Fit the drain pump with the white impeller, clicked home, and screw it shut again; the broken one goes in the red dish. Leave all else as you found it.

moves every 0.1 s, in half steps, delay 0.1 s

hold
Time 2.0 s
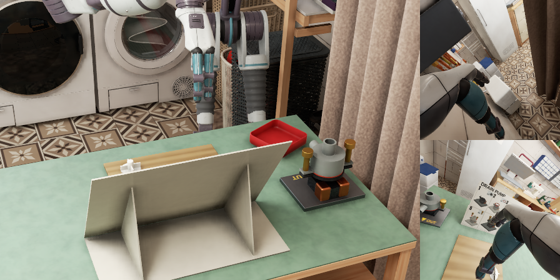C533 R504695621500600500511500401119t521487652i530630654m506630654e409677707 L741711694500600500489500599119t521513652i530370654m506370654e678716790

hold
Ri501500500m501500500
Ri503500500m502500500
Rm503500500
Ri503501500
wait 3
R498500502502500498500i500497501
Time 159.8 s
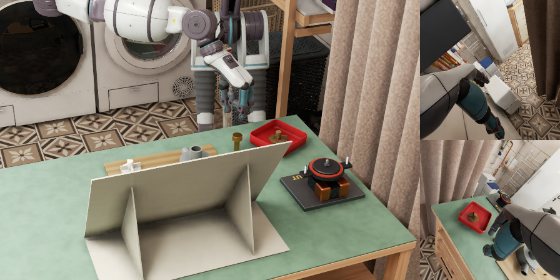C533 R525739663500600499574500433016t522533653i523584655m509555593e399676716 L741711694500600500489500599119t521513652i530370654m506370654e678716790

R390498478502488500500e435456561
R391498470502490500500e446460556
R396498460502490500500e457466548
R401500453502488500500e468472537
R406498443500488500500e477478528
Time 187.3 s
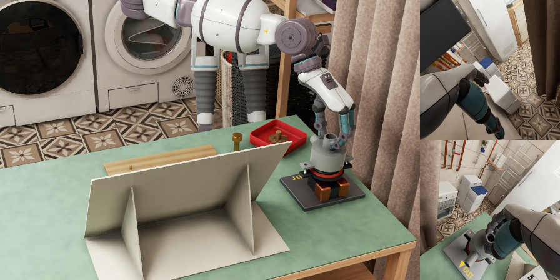C533 R581720602500600500564500423022t521539652i533582654m509581654e464662680 L741711694500600500489500599119t521513652i530370654m506370654e678716790

R500504496500504500500
R504502498500504500500
R506502501500504500500
R504502502
R500502504
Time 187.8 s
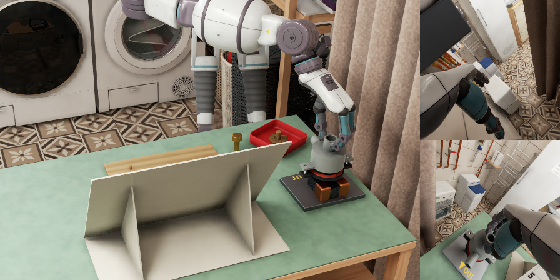C533 R581721602500600500561500421022t521539652i533581654m509581654e465662680 L741711694500600500489500599119t521513652i530370654m506370654e678716790

R498502504500498500500
R496502502500496500500
R496502500500496500500
R498502498500496500500
R500502496
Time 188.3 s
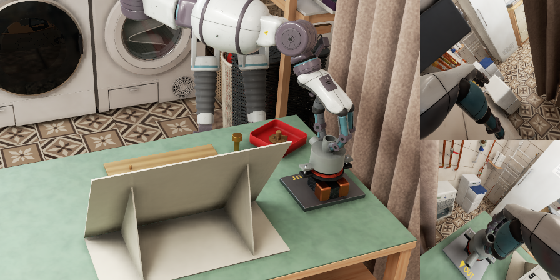C533 R581722602500600500563500423022t521539652i533581654m509581654e464663680 L741711694500600500489500599119t521513652i530370654m506370654e678716790

R502502498500500500500
R502502500500502500500
hold
R500500502500502500500
hold
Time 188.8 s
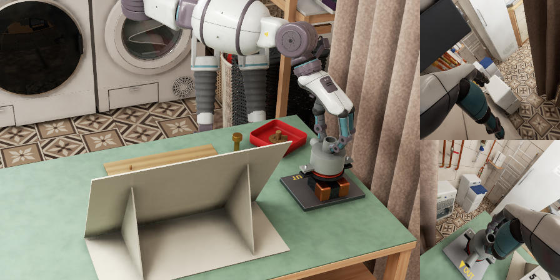C533 R581722602500600500563500423022t521539652i533582654m509581654e465663680 L741711694500600500489500599119t521513652i530370654m506370654e678716790

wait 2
R500502500
R500508500
R500512500
R502512500
R502508500
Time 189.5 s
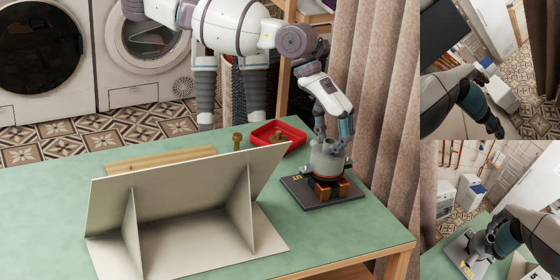C533 R581723602500600500563500422022t521539652i533582654m509581654e465664680 L741711694500600500489500599119t521513652i530370654m506370654e678716790

R500510500
R500500500
hold
hold
hold
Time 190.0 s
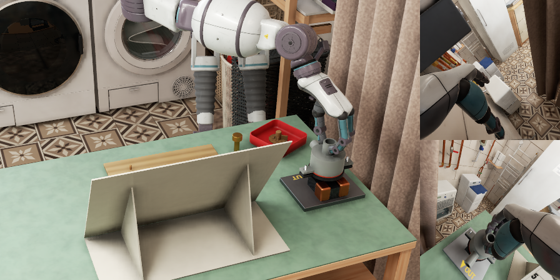C533 R581724602500600500563500422022t521539652i533581654m509581653e465664680 L741711694500600500489500599119t521513652i530370654m506370654e678716790

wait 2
Rt502515496i499493498m500492497
Rt500504499i500498499m500498499
Rt500499500i500501500m500501500
R500498498
Ri500501500m500501500
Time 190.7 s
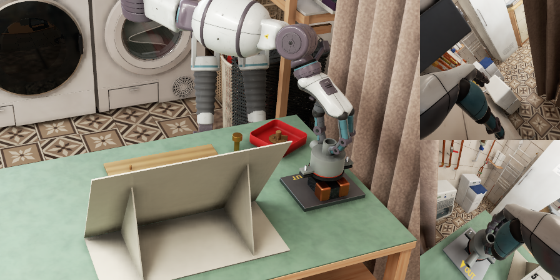C533 R581724602500600500563500422025t521537652i534582654m509582654e465664680 L741711694500600500489500599119t521513652i530370654m506370654e678716790

Rt500500499i500501500m500501500
Rt500497500i500503500m500503500
Rt500496500i500504500m500504500
Ri500503500m500503500
Rt500496500i500501500m500501500
hold
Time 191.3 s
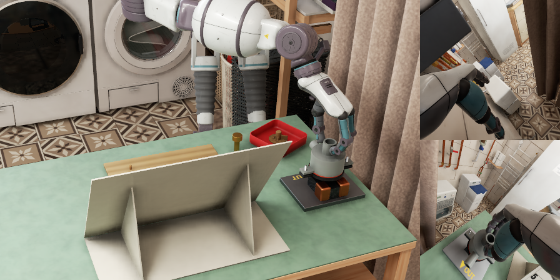C533 R581724602500600500563500422033t521533652i534587654m509586654e465664680 L741711694500600500489500599119t521513652i530370654m506370654e678716790

Rt501497501m500500501
Rt501498501m500501501
hold
Rt500499500
Ri500501500
R500496502
R500482502
R500466500t500501500i500499500m500499500
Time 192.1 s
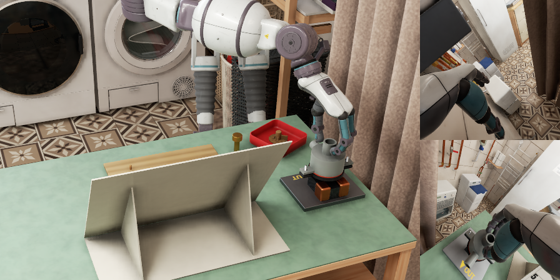C533 R581723602500600500563500422038t521529653i534587654m509587655e465664680 L741711694500600500489500599119t521513652i530370654m506370654e678716790

R498446500t500503500m500498499
R487442509t500501500m500499500
R457458529t500503500i500499500m500498500e443478506
R426486552500498500500t500499500m500501500e406490516
R408502564e390500526
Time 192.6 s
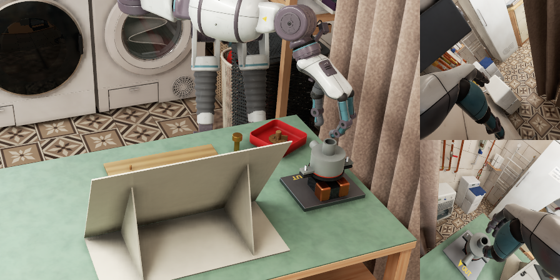C533 R578712604500600500563500422035t521531653i534586654m509586654e460659680 L741711694500600500489500599119t521513652i530370654m506370654e678716790

R406506568e392504532
R408512566e395506537
R412524567e401512539
R416534565504498500500e407514544
R419538564e412514547
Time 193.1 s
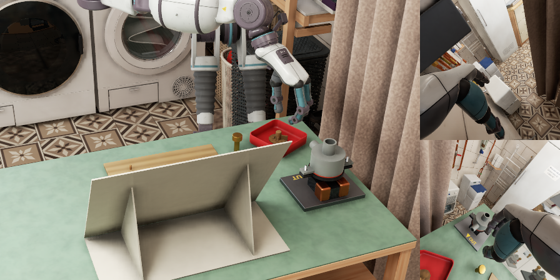C533 R555714621500600499563499423036t521530653i534586654m509587654e432660688 L740711694500600500489500599119t521513652i530370654m506370654e678716790

R419548564502498500500e418518549
R423556564e422520552
R429554559502498500500
R438548552
R452538537
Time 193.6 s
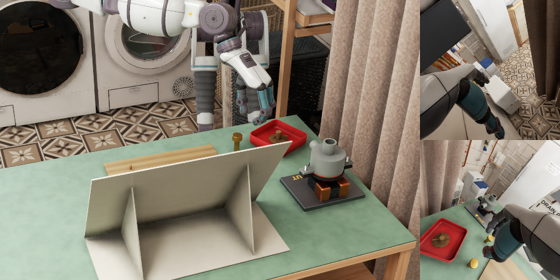C533 R535726637500600499565499424036t521530653i534586654m509587654e411665701 L740711694500600500489500599119t521513652i530370654m506370654e678716790

R467524523
R485510510
hold
hold
R500502500
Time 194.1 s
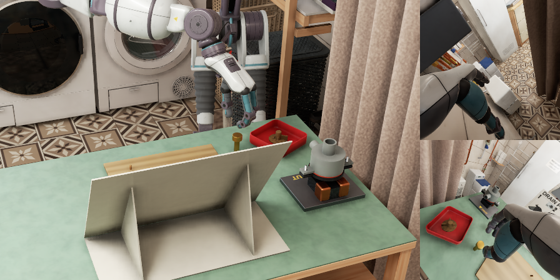C533 R528732643500600500565500424036t521530653i534586654m509587654e404667707 L741711694500600500489500599119t521513652i530370654m506370654e678716790

R502516500
R504534502t500501500i500499500m500499500
R503550506i499500500
R501556506t501509498i499496499m500496499e506522503
R502550504t500502500i500498500m500498500
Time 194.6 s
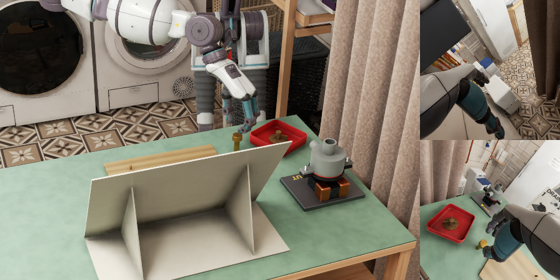C533 R528737644500600500565500424035t521530653i534585654m509586654e405670708 L741711694500600500489500599119t521513652i530370654m506370654e678716790

R502538502t500505500i500498500m500498500
R500520500t501512497i500495499m500494498
R500508500t500498500i500501500m501500500
Rt500495501
Rt499497501i500502501m500501501
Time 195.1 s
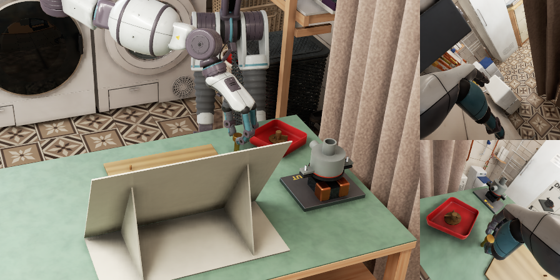C533 R528746644500600500565500424021t522540651i533581654m509581653e406673708 L741711694500600500489500599119t521513652i530370654m506370654e678716790

Rt501511498i500495499m499495499
Rt502521494i499490498m499490497
Rt500498501i500500501m500499501
Rt499498501i500501500m501500500
Rt500508498i500496499m500495498
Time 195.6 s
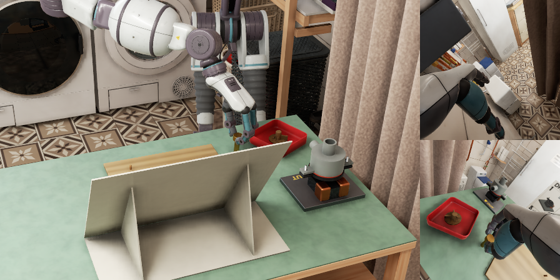C533 R529746644500600500565500424019t522541651i533580654m509580654e406673708 L741711694500600500489500599119t521513652i530370654m506370654e678716790

Rt501518494i499491497m500492496
Rt501513496i499494499m499495498
Rt501513496i499493498m500493498
hold
Rt501513496m500493498
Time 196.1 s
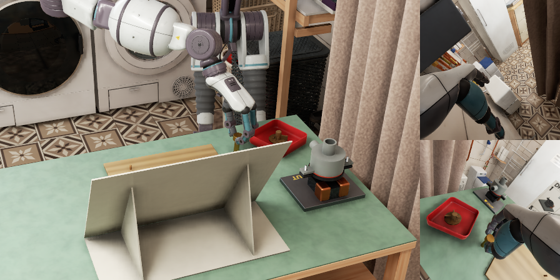C533 R529746644500600500565500424018t522542652i533580654m509579653e406673708 L741711694500600500489500599119t521513652i530370654m506370654e678716790

Rt501514496i499493498m499493498
Rt501515495i499492498m499492497
Rt502516495
Rm500492497
Rt502517495i499491498
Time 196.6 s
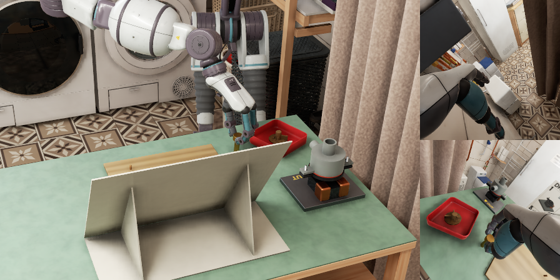C533 R529746644500600500565500424017t522542652i534579654m508579653e406673708 L741711694500600500489500599119t521513652i530370654m506370654e678716790

Rm500491497
Rt501518494
Rt502519494i498490497m500490497
Rt502520493
R498496500t502521493i498489497m499489496
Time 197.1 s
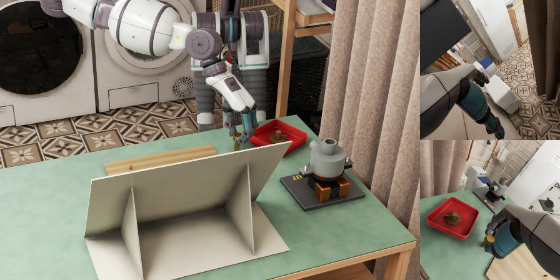C533 R529746644500600500565500424017t522542652i534579654m509579654e406673708 L741711694500600500489500599119t521513652i530370654m506370654e678716790

R498480500
R502456498
R515432492
R532416483500496500500e521460472
R549418473500476500500
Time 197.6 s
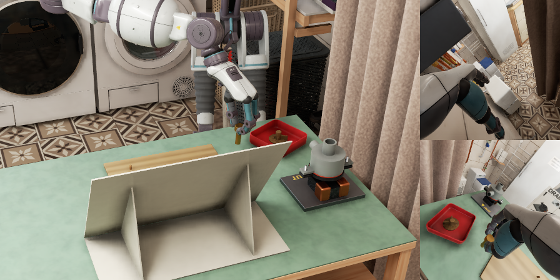C533 R530736643500600500565500424016t522542652i534579654m508578654e406670707 L740711694500600500489500599119t521513652i530370654m506370654e678716790

R564426465500456500500
R573436456502450500500
R578434450500452500500
R582432451500450500500
R584436453500450500500
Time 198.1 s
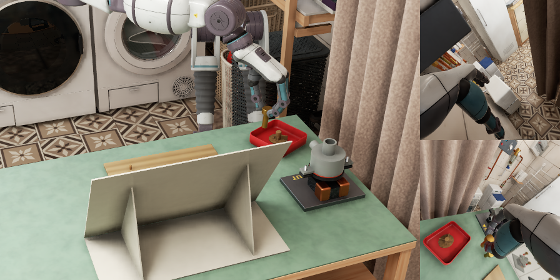C533 R547717633500600500588500453016t522542652i534579654m508578654e419660695 L741711694500600500489500599119t521513652i530370654m506370654e678716790

R590442451500450500500
R592454450500452500500e620490451
R596468446500454498500e632494454
R599480440498458500500e647496462
R599490440498460500500e662498469
